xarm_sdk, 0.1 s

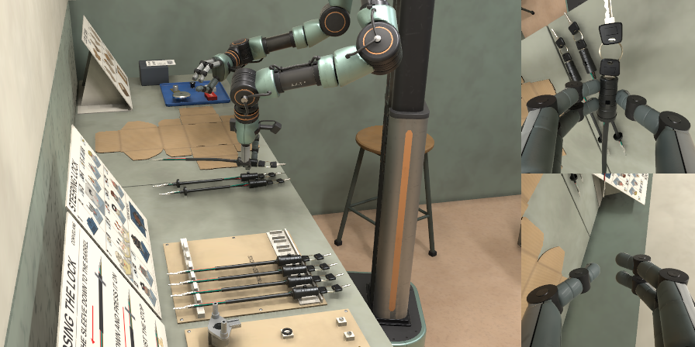R 508 -40 198, 47 86 -21, -1 24 97, 17, tips 0 -18 146, 12 16 147, -12 16 147. L 322 352 115, 0 -36 -93, 8 93 -36, 15, tips 0 16 145, 12 -16 146, -12 -16 146. Base. Camera 174 1969 804, 7 -91 -41, -100 -8 1
right.set_servo_cartesian([508.0, -40.2, 198.4, 102.2, 7.3, 152.9])
right.set_gripper_position(114)
right.move_thumb(0.0, -17.7, 146.0)
right.move_index(11.5, 16.4, 146.7)
right.move_middle(-11.5, 16.1, 146.5)
left.set_servo_cartesian([322.2, 352.5, 114.8, -158.9, 1.7, 175.7])
left.set_gripper_position(103)
left.move_thumb(0.0, 16.3, 144.5)
left.move_index(11.5, -16.0, 145.8)
left.move_middle(-11.5, -16.1, 145.7)
base.move(0.0, 0.0, 0.0)

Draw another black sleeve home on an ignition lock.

right.set_servo_cartesian([508.0, -40.1, 198.3, 102.3, 7.2, 152.9])
right.move_index(11.5, 16.6, 146.7)
right.move_middle(-11.5, 16.3, 146.4)
left.set_servo_cartesian([304.1, 406.9, 108.4, -163.2, 0.9, 179.6])
left.set_gripper_position(4)
left.move_thumb(0.0, -4.4, 135.1)
left.move_index(11.5, 1.3, 139.0)
left.move_middle(-11.5, 2.5, 137.3)
base.move(0.0, 0.1, 0.0)
